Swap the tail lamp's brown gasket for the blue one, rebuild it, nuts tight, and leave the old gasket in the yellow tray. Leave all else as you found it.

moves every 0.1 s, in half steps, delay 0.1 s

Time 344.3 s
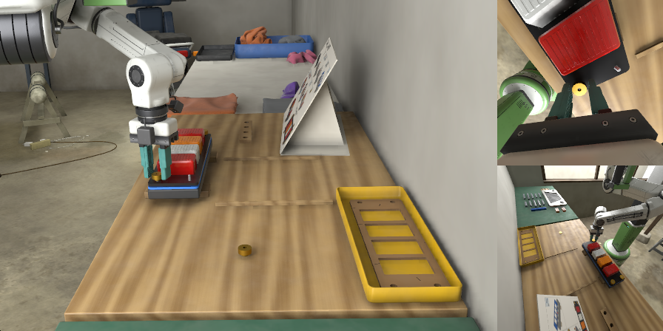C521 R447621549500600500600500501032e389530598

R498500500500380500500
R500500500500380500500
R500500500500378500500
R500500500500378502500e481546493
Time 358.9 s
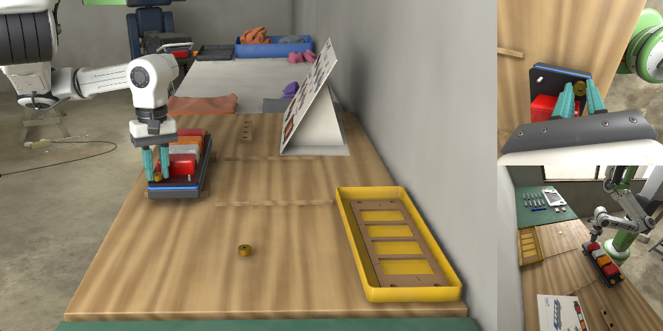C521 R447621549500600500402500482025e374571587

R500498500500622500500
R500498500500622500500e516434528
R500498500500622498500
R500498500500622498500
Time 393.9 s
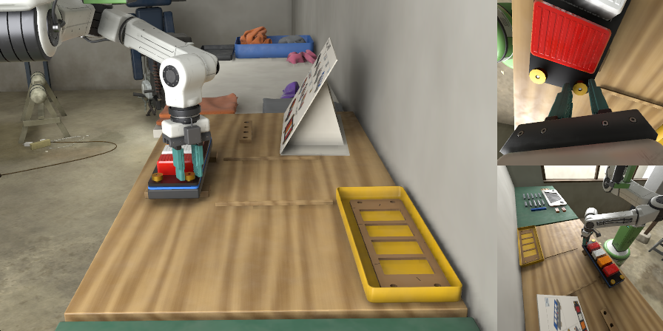C521 R465621548500600500567500574032e405538599

R498500500500378500500e484536498
R500500500500378500500
R500498500500378502500
R500498498500378500500e489536495
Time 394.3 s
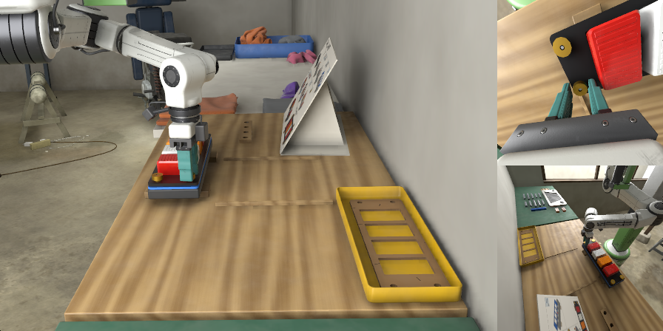C521 R465621548500600500485500599032e401546598

R500500500500378500500
R500500500500380500500
R500500500500380500500e485542492
R500500500500378500500
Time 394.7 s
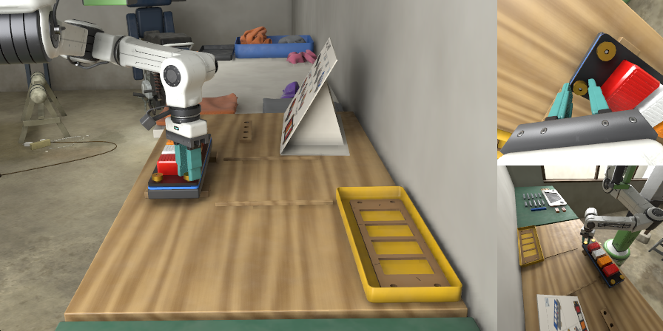C521 R465621548500600500420500560032e398555596

R498500500498378501500
R500500500498378500500e487546485
R500500500500386500468
R500500500500428500500
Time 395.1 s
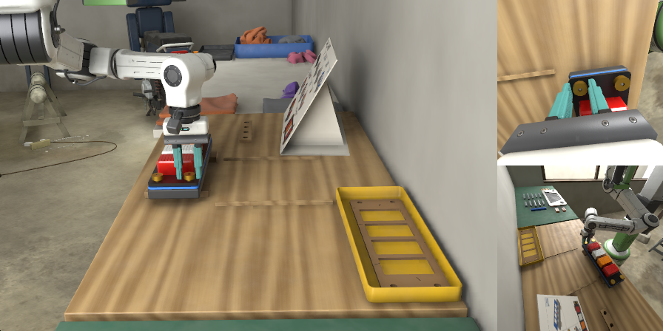C521 R465621548500600500403500476032e396564594

R499500498500472500500
hold
hold
hold
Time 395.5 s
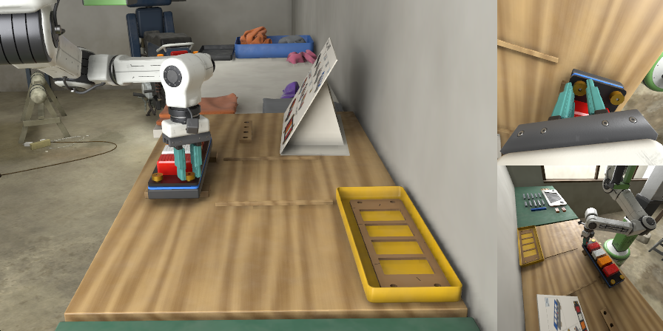C521 R465621548500600500411500455025e395566593

R500498498500510500500
R500498498500550500500
R500498498500594500500e513456515
R500498498500618500500
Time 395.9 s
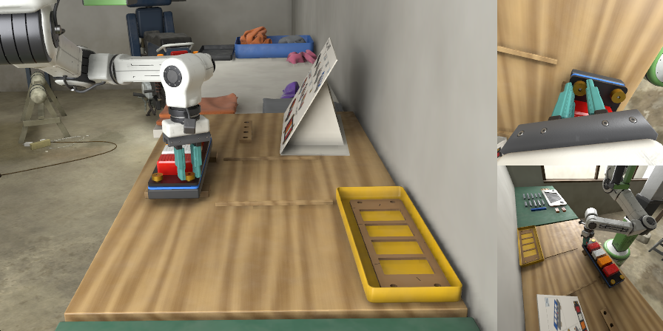C521 R465621548500600500401500488025e396562594

R500498498500622498500
R500498498500622498500e516450512
R500498498500622498500
R500498498500622498500
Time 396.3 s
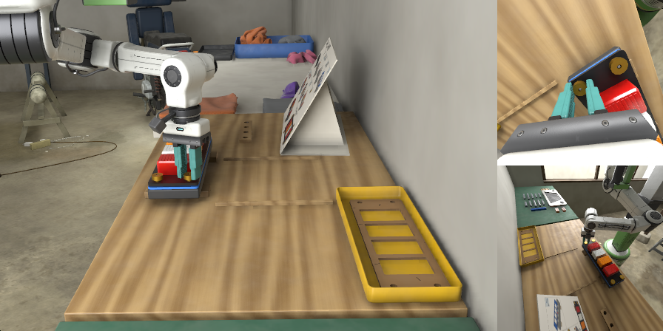C521 R465621548500600500428500570025e399552597

R500498498500622498500e515456508
R500498498500622498500
R500498498500622500500
R500498498500622500500e518458504
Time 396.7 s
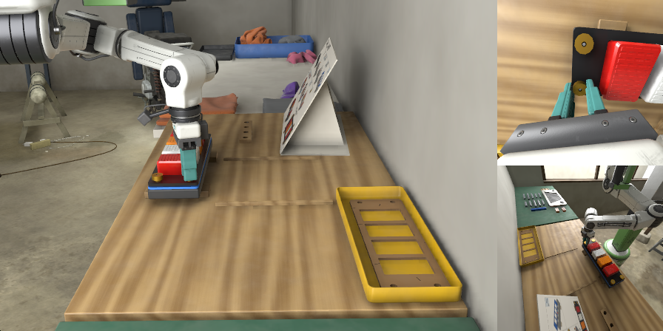C521 R465621548500600500498500600025e402543598

R500498498500622498500
R500498498500622498500
R500498498500622498500
R500498498500622498500e516462500
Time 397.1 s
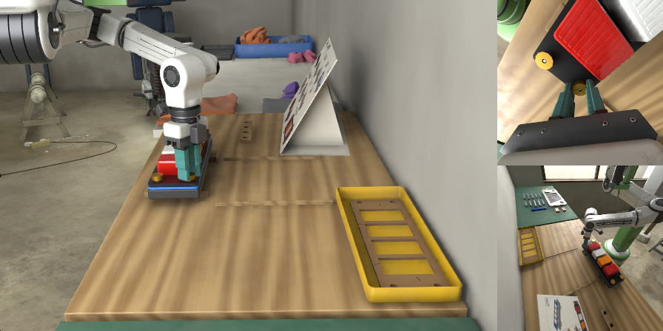C521 R465621548500600500576500565025e405536599

R500498498500622498500
R500498498500622498500
R500498498500622498500
R500498498500622498500
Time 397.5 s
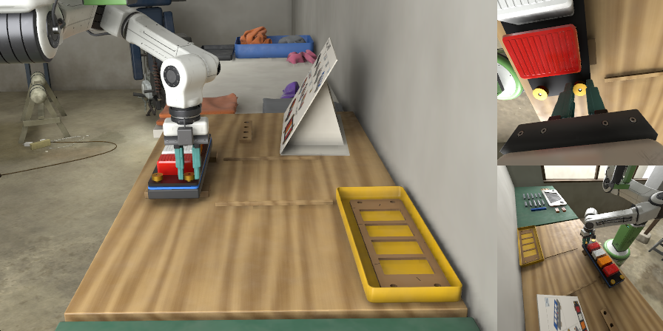C521 R465621548499600500598501481025e409529598

R500498498500622498500e513470497
R500498498499622498500
R502498500499624498500
R502498500500624498500e514474495
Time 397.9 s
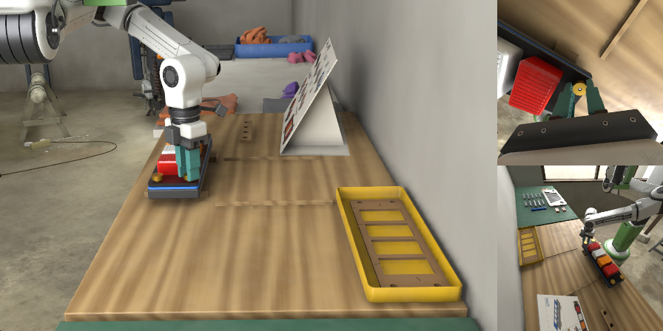C521 R465621548500600500538500407024e411524598

R502498499500616498500
R502498499500576500500
hold
hold
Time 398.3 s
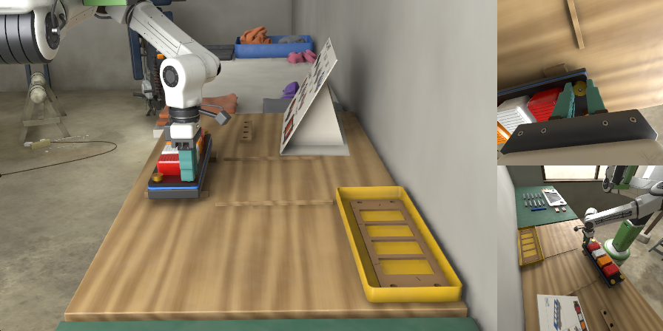C521 R465621548500600500485500401025e413521597

hold
R499498498500502500514
R499498498500502500508
hold
R500498500
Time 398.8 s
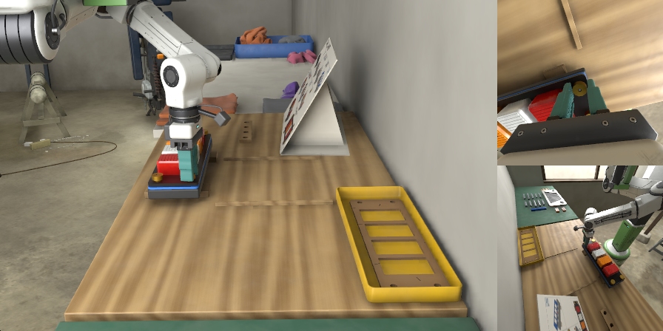C521 R465621548500600500484500401037e414521597

R500484502500484500500
R500458502500454500500
R500430500500432500500e479454495
R500412500500426500500e473436492
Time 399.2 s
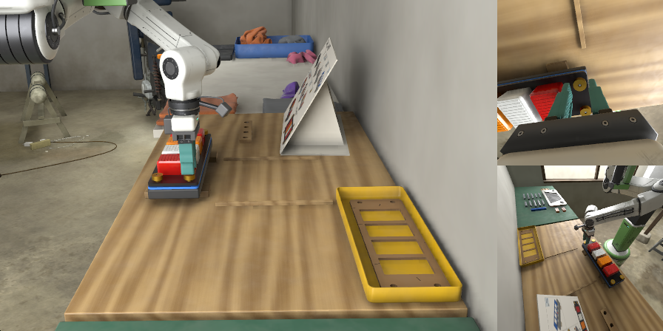C521 R465613548500600500512500401033e411516597

R500410500500426500540e470434489
R500420500500426500540e469464493
R500444500500442500540e473496500
R500474500498470500540
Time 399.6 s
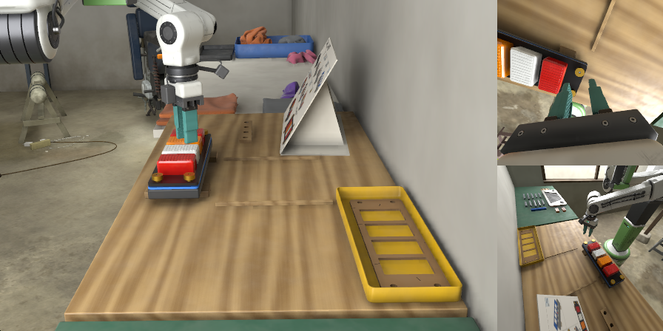C521 R465596548500600501558500419038e404507595

R498496500498492501540
R500500500500500500540
R500500500500500500538
hold
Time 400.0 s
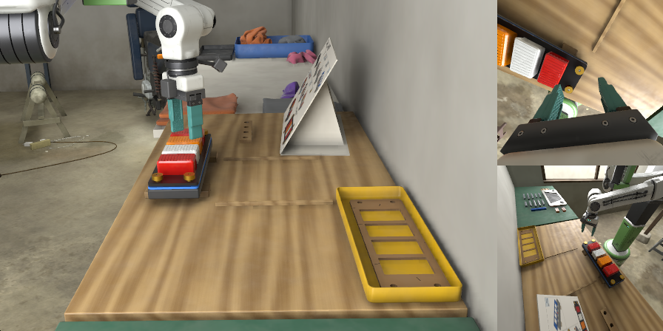C521 R465596548500600500562500421074e404508595

hold
hold
hold
hold
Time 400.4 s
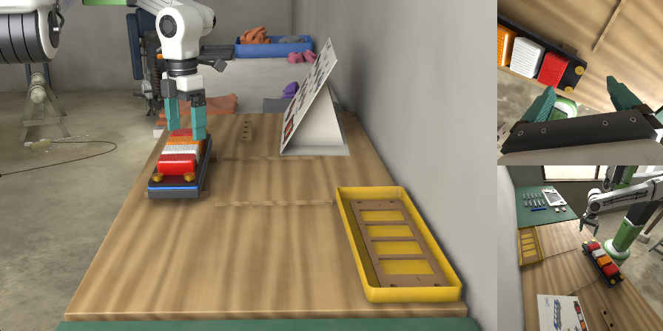C521 R465596548500600500562500421094e403508595

hold
hold
hold
hold
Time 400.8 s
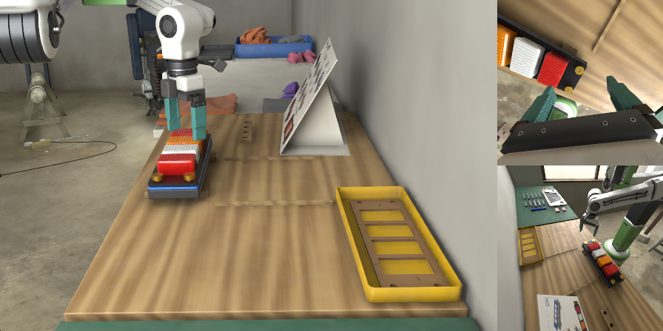C521 R465596548500600500562500421094e403508595

hold
hold
hold
hold
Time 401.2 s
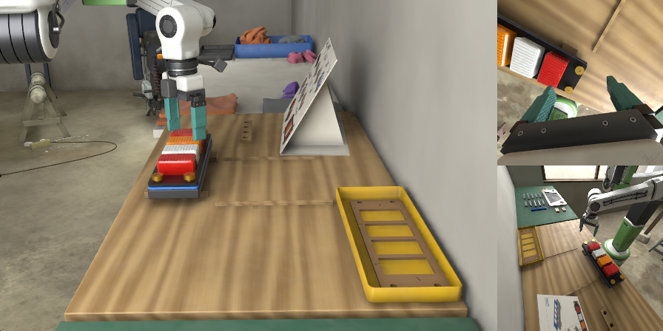C521 R465596548500600500562500421094e403508595

done
